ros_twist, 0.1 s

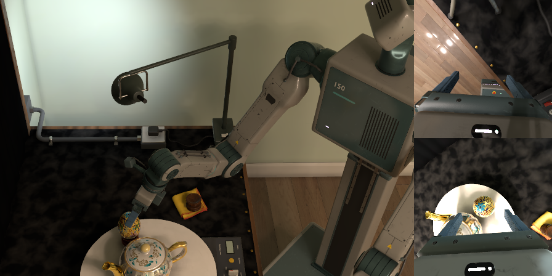R 642 -386 207, 28 -26 -92, -91 -39 -16, 97. L 723 240 97, 0 0 -100, 0 -100 0, 110. Camera 1374 432 1543, -57 -45 -69, -66 75 6

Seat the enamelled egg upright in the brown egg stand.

right_twist: {linear: {x: 0.030, y: -0.019, z: -0.120}, angular: {x: 0.00, y: 0.00, z: 0.00}}
right_gripper: {position: 0.094}
left_twist: {linear: {x: 0.000, y: 0.000, z: 0.000}, angular: {x: 0.00, y: 0.00, z: 0.00}}
left_gripper: {position: 0.110}
